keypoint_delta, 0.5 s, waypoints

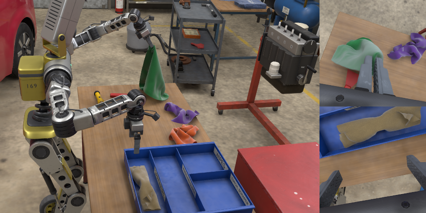R -41 898 1282, 0 100 0, 23 0 -97, 110. L 5 760 2094, 50 85 17, 33 0 -94, 5. Base. Camera 1130, 4 49 87, 100 -7 0

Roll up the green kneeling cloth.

R501501499 L485442458509496489511496499 B500500500
